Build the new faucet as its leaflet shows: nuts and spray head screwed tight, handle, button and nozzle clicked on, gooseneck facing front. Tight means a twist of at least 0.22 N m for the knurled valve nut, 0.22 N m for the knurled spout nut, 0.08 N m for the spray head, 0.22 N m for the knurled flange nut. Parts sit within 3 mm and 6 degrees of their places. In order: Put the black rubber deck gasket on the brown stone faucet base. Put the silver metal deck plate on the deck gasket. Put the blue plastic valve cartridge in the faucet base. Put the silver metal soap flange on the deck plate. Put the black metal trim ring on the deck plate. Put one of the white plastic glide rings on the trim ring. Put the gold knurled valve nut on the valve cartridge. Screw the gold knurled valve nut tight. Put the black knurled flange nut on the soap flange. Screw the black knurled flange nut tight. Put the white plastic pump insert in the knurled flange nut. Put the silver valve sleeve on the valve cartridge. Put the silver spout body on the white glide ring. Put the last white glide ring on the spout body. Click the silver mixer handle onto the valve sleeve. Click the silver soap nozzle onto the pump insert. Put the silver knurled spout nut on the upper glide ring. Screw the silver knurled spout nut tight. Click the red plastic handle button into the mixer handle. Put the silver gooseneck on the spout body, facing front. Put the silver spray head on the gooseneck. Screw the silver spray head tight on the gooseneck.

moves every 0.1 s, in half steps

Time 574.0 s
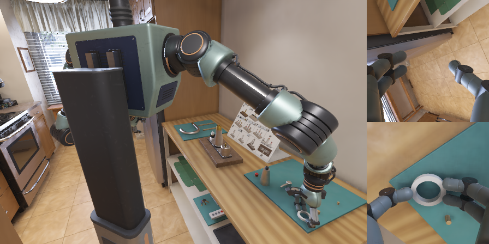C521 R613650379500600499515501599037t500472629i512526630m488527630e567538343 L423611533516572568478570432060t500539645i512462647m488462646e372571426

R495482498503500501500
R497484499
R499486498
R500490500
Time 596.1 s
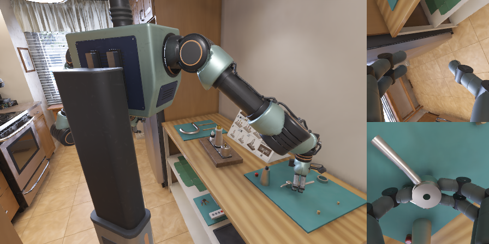C521 R623642411500600500452500412026t500475630i512519630m488518631e569550363 L423612533516572568478570432060t500539645i512462647m488462646e372571426

R497488503502492499500
R494478507502484499500
R490468513499474498500
R488462518499470498500
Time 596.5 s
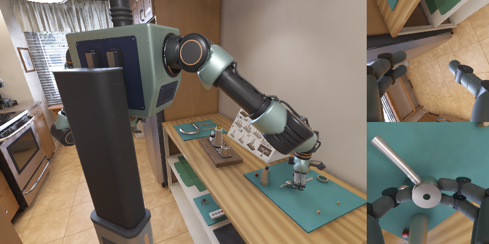C521 R622639412500600501462501408026t500475630i512520630m488518631e569549361 L423612533516572568478570432060t500539645i512462647m488462646e372571426

R489458520499466498500
R488460522499466498500
R485466526499466498500
R484474528500466500500
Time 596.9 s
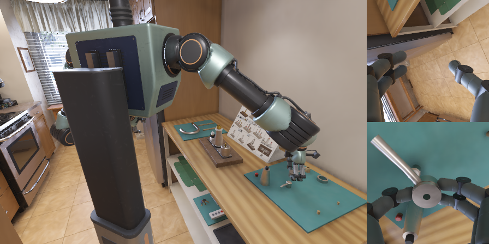C521 R620632417502600500486500401026t500475630i512520630m488518631e571546359 L423612533516572568478570432060t500539645i512462647m488462646e372571426

R483480533500466500500
R483482533500466500500
R481482534500466500500
R483482533500466500500
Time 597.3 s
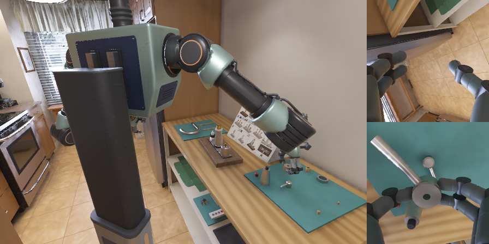C521 R617628424502600500511500401026t500475630i512520630m488518631e571548362 L423612533516572568478570432060t500539645i512462647m488462646e372571426

R481482532500466500500
R483482531502466499500
R483484531502466499500
R481482534500466500500
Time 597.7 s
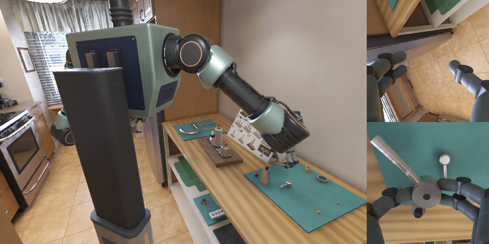C521 R613625431502600501535501406026t500475630i512520630m488518631e569551365 L423612533516572568478570432060t500539645i512462647m488462646e372571425

R482480535500466500500
R483482533500466500500
R481484534500466500500
R479488533500466500500
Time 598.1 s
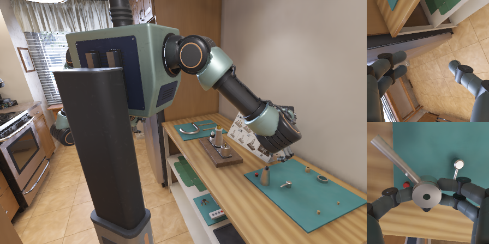C521 R610622439501600501557500418026t500475630i512520630m488518631e568554371 L423612533516572568478570432060t500539645i512462647m488462646e371571425

R475494530500466500500
R475496530500466500500
R475496530500466500500
R475494530500466500500
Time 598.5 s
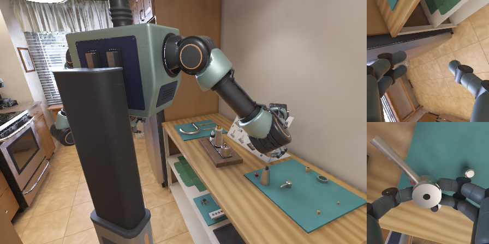C521 R606621445501600501575500434026t500475630i512520630m488518631e565558376 L423612533516572568478570432060t500539645i512462647m488462646e371571425

R473494529500466500500
R474494526502466499500
R474496526502466499500
R471496529500466500500
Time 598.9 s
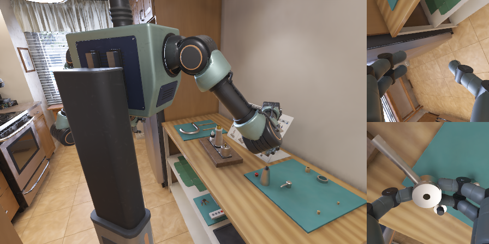C521 R601621451501600502589500455026t500475630i512520630m488518631e561562380 L423612533516572568478570432060t500539645i512462647m488462646e371571425

R471496529500466500500
R473496529500466500500
R473496529500466500500
R473496529500466500500
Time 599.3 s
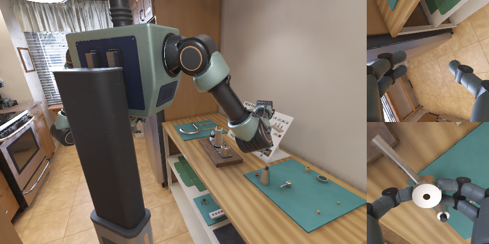C521 R595621458500600502598501478026t500475630i512520630m488518631e557565387 L423612533516572568478570432060t500539645i512462647m488462646e371571425

R474496526500466500500
R474496526500466500500
R472494527500466500500
R472496527500466500500
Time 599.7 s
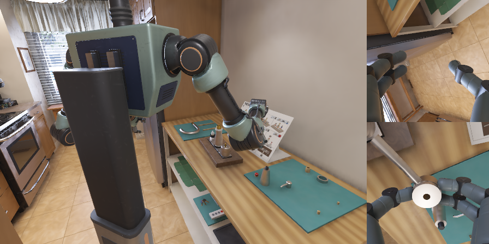C521 R591620463500600502600500500026t500475630i512520630m488518631e553567392 L423612533516572568478570432060t500539645i512462647m488462646e371571425

R472498527500466500500
R470498527500466500500
R468498526500466500500
R468498526502466499500
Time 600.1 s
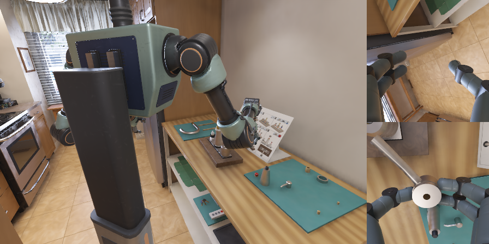C521 R585620469499600501597501524026t500475630i512520630m488518631e548569398 L423612533516572568478570432060t500539645i512462647m488462646e371571425

R469498524502466499500
R468498522500466500500
R468498522500466500500
R467498525500466500500
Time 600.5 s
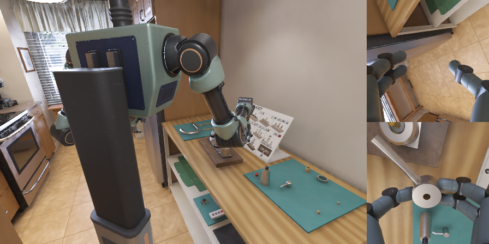C521 R577621475499600501586500551026t500475630i512520630m488518631e543571403 L423612533516572568478570432060t500539645i512462647m488462646e371571425

R467498525500466500500
R467498525500466500500
R466498523500466500500
R466498523500466500500
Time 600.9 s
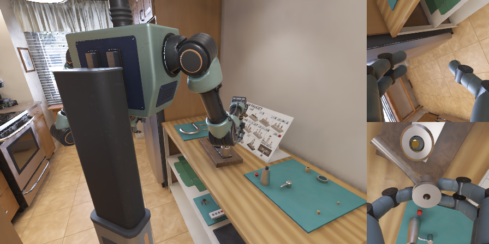C521 R571621481499600501571500570026t500476630i512520630m488518631e537571409 L423612533516572568478570432060t500539645i512462647m488462646e371571425

R468498522500466500500
R470498521500466500500i500490495
R473500518500466500500
R472502516501466502500
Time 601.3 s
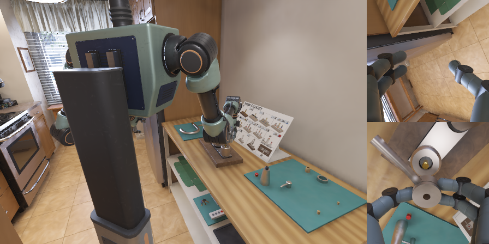C521 R564621485499600500552501586026t500475630i512519630m488518631e532571413 L423612533516572568478570432060t500539645i512462647m488462646e371571425

R475506513501470502500
R480508508500474500500
R487512505500482500500
R493514503502490499500
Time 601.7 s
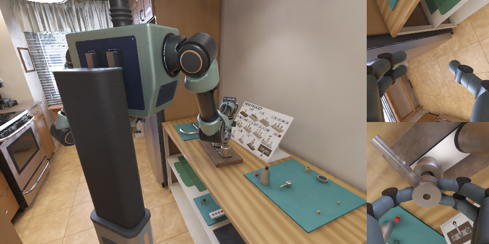C521 R560623488498600500536501593026t500475630i512519630m488518631e528571415 L423612533516572568478570432060t500539645i512462647m488462646e371571425

hold
R498502496
R501498497500500500500
hold
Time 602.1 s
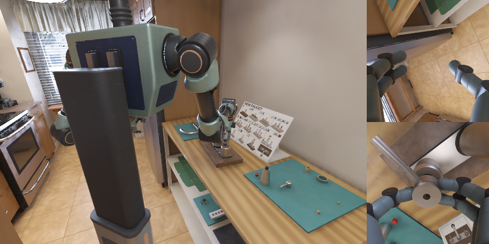C521 R560625488498600500533500594026t500475630i512519630m488518631e528572415 L423612533516572568478570432060t500539645i512462647m488462646e371571425

R499496498
hold
R499500498
R499502498499500498500
R499504498
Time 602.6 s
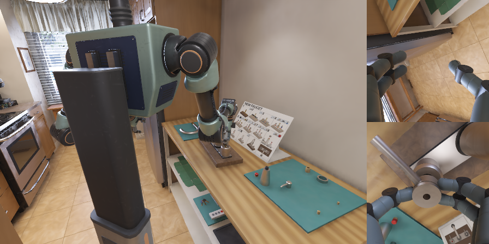C521 R560625488499600500533501594026t500475630i512519630m488518631e528572415 L423612533516572568478570432060t500539645i512462647m488462646e371571425

R499504498
R499504498502500499500
R499504498
R499504498
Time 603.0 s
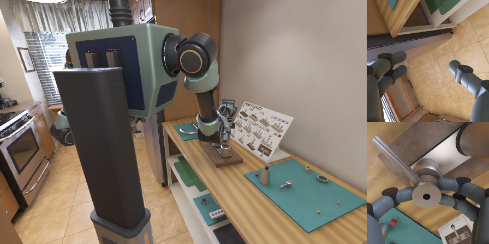C521 R560626488499600500533500594026t500475630i512519630m488518631e527572415 L423612533516572568478570432060t500539645i512462647m488462646e371571425

R501504497
R499504498
R499504498
R499504498
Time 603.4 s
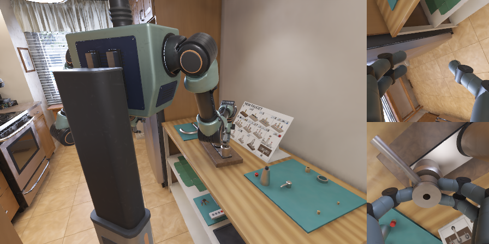C521 R560628488499600500533500594026t500475630i512519630m488518631e527572415 L423612533516572568478570432060t500539645i512462647m488462646e371571425

R501504497
R499504498
R498502496
R499504498
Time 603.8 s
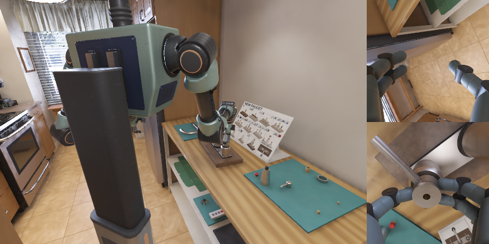C521 R560629488499600500533500594026t500475630i512519630m488518631e527572415 L423612533516572568478570432060t500539645i512462647m488462646e371571425

R499504498
R501504497
R499504498
R499504498
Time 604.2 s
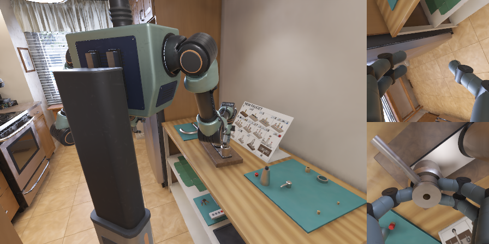C521 R560630488499600500533500594026t500475630i512519630m488518631e527572415 L423612533516572568478570432060t500539645i512462647m488462646e371571425

R499504498
R499498498
hold
hold
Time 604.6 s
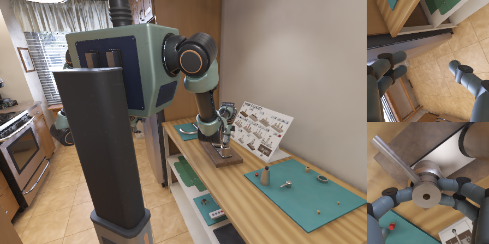C521 R560630488499600500533500594026t500475630i512519630m488518631e527572415 L423612533516572568478570432060t500539645i512462647m488462646e371571425

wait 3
R499496498
hold
R499494498
hold
R499498498
hold
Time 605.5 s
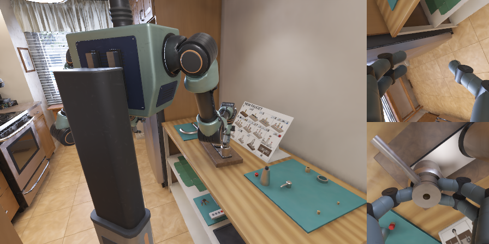C521 R560630488499600500533500594026t500475630i512519630m488518631e527572415 L423612533516572568478570432060t500539645i512462647m488462646e371571425

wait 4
Rt500510496i500492496m500492496
Rt500504499i500497499m500497499
Rt500499500i500501500m500501500
Rt500498500i500502500m500502500
Rt500497500i500503500m500504500
Rt500496500i500504500m500505500
Rt500493501i500507500m500510500
